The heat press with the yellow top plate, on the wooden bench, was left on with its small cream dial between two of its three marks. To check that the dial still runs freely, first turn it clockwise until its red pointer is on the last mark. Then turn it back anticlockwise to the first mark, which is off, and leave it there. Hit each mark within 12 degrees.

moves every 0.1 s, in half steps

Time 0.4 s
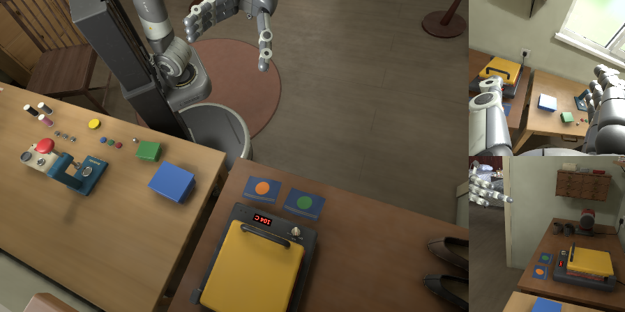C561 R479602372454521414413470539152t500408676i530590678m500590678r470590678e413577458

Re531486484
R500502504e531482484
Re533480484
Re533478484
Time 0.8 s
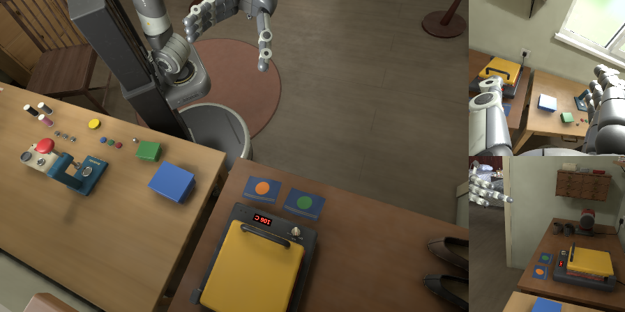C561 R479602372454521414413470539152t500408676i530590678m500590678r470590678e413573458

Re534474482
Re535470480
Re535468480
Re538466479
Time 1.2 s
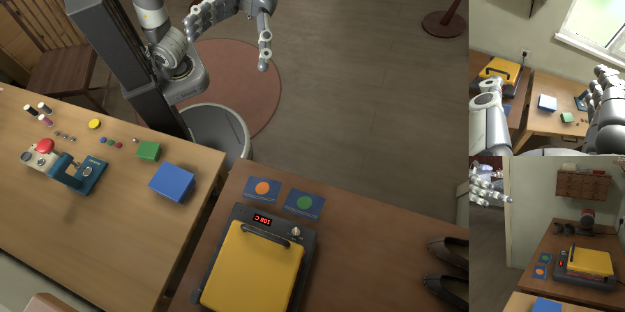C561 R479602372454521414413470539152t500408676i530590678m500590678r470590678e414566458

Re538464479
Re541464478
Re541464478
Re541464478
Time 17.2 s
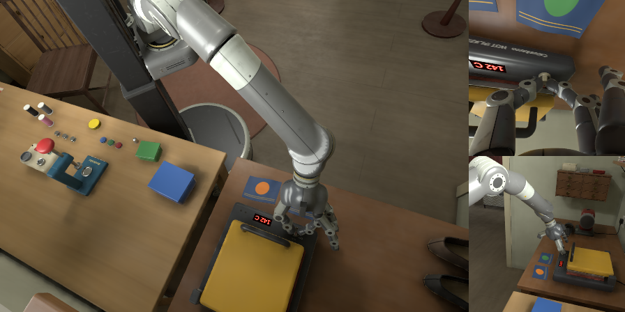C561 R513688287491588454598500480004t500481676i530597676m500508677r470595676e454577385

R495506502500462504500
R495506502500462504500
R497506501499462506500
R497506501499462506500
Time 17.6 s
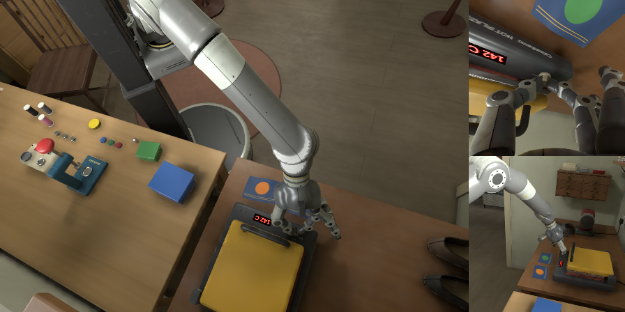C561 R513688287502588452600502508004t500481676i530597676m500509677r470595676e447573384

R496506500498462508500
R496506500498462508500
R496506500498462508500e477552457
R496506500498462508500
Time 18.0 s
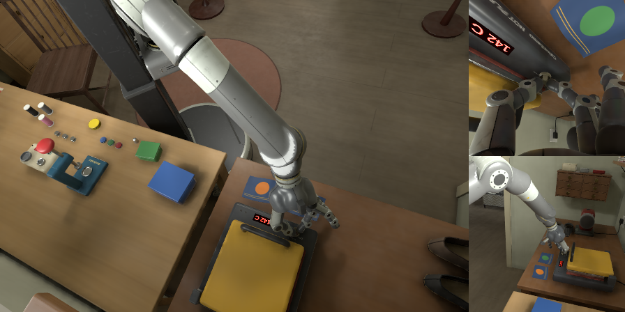C561 R513688287512588454593506535004t500481676i530597676m500509677r470595676e440572382

R496506500496462507500t500518492m500477488
R497508501494462508500t500514494i500501499m500482491r500502499
R497506501494466508500i500502499r500504498
R498506499496470507500
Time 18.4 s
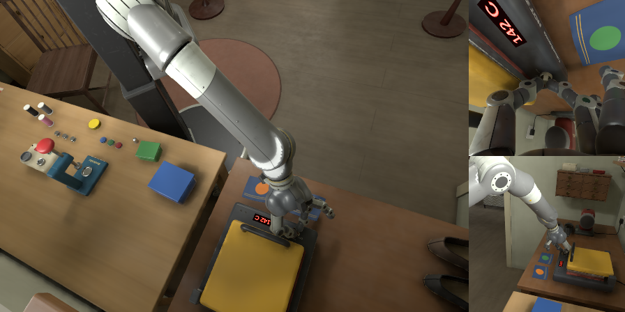C561 R513688287519587455582511556003t500482675i530597675m500508676r470596675e434571380

R500506500498476504500t500515494i500502499m500481491r500503498
R500504500497486501500
R500504500497492501500t500517493m500479490r500501500
Ri500499500m500478489r500499501
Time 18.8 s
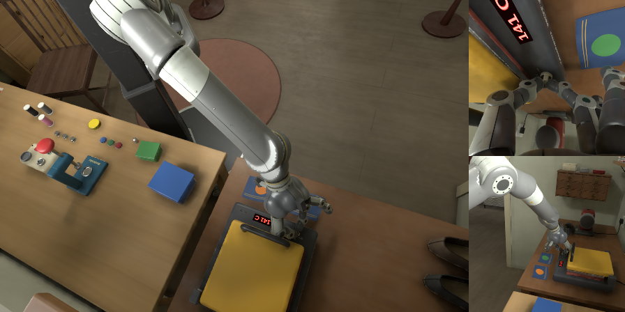C561 R513688287522587456575513565002t500482675i530599674m500508676r470600674e430572378

Rt500518492i500498501m500477488r500498502
Ri500497501r500497502
Rt500514494m500482491r500498501
Rt500505498i500501500m500494497r500500499
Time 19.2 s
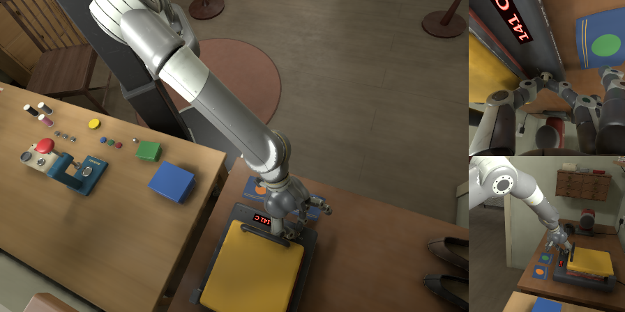C561 R513688287522587456575513565002t500483675i530596676m500508676r470597676e430572378

Rt500499500i500502499m500501500r500502499
Rt500498500m500502500
Rt500496500m500503500
hold
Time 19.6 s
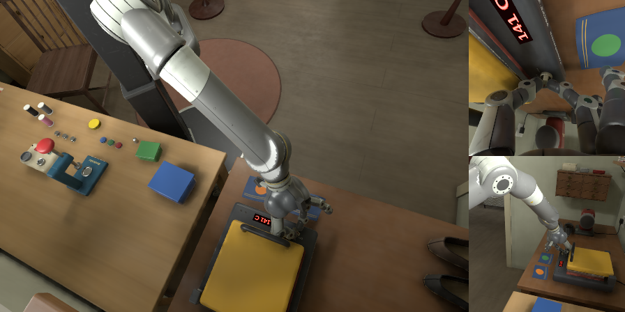C561 R513688287522587456575514565005t500481675i530598675m500510675r470599675e431572378

Rt500496500m500503501
Rm500504501
R499502502t500496501m500504502
R497496505m500505502
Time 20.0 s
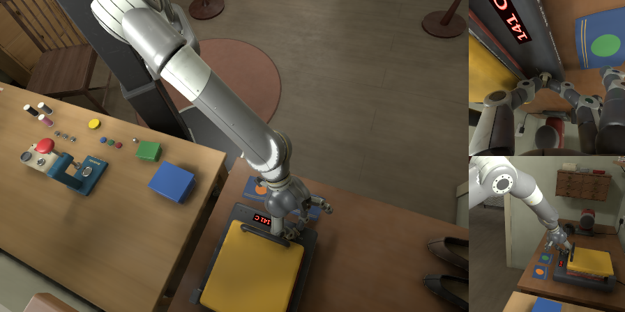C561 R513688287522587456575514565010t500479675i530598675m500513676r470599675e431572379

R494486511t500496501m500502501
R494470524
R496454538t500495500i500509495m500506500r500508495
R495442549t500488500i500517490m500516501r500516490
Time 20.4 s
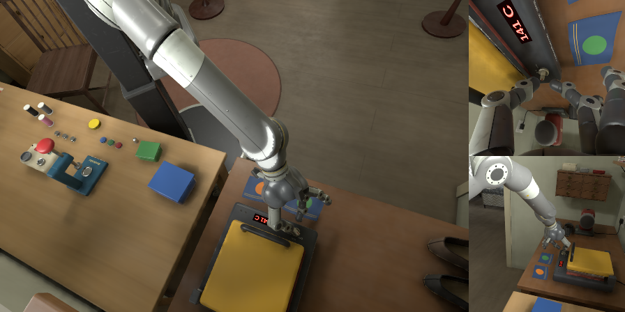C561 R512681293523587456575514565019t500474676i530603672m500517677r470603672e429566382

R494438555t500481500i500519488m500524501r500516490
R494434560t500485500i500516489m500521501r500515490e507480522
R495434561i500510492r500511491e515476528
R497440557i500506495r500507494e511486517
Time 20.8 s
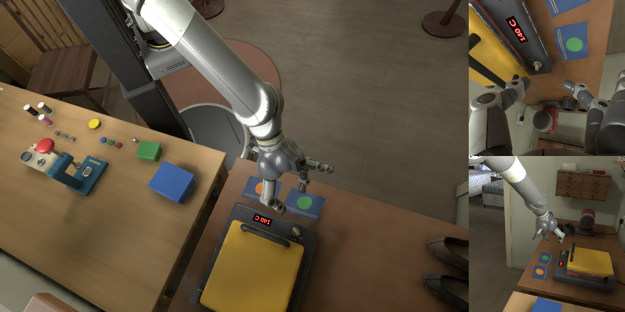C561 R510667305523587456575514565057t500458676i530621660m500539678r470621660e427552395

R497452548r500503497
R497468532i500502498r500503497
R499482520
R499492511i500501499e518528469
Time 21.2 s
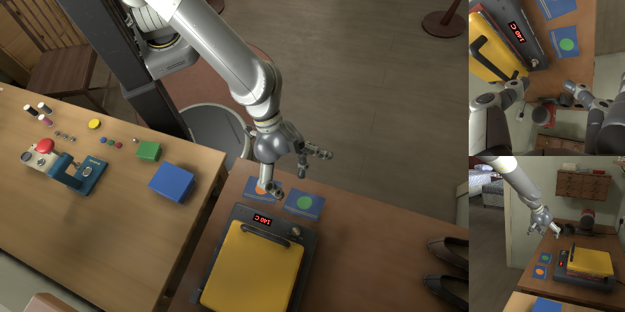C561 R510661310523587456575514565059t500458676i530624658m500540678r470619662e425546402

Rr500503497
Rr500503497
Rr500506494
hold
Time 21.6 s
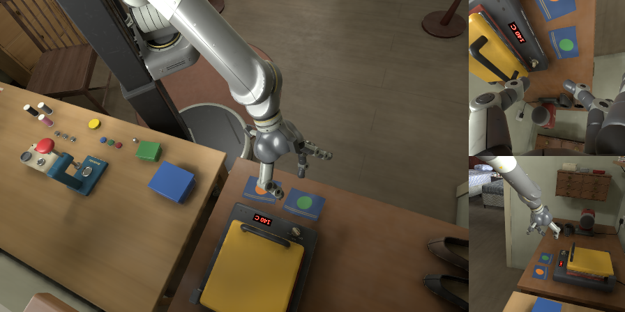C561 R509660311522587456575514565059t500458676i530625657m500540678r470617663e426546403

hold
hold
hold
hold
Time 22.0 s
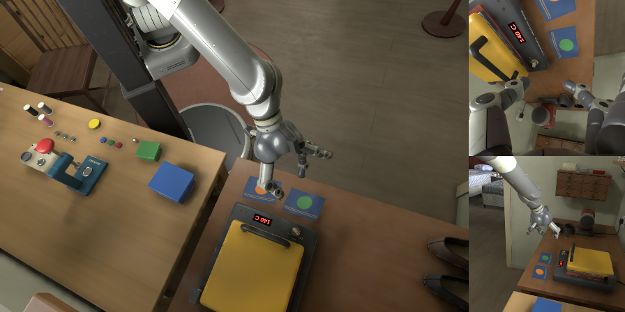C561 R510660311522587456575514565059t500458676i530625657m500540678r470619662e426546403

hold
hold
hold
hold
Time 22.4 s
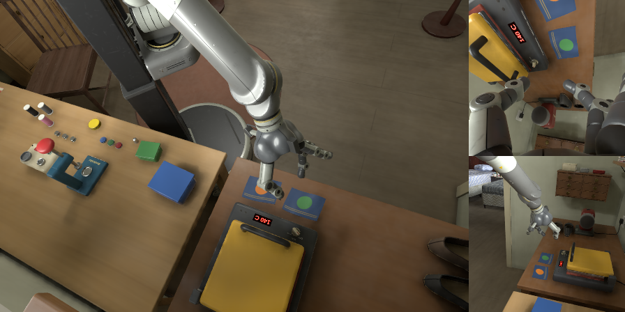C561 R510660311522587456575514565059t500458676i530625657m500540678r470619662e426546403

hold
hold
hold
hold
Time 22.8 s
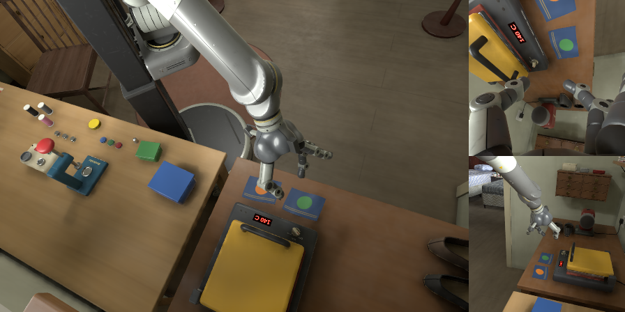C561 R510660311522587456575514565059t500458676i530625657m500540678r470619662e426546403

done
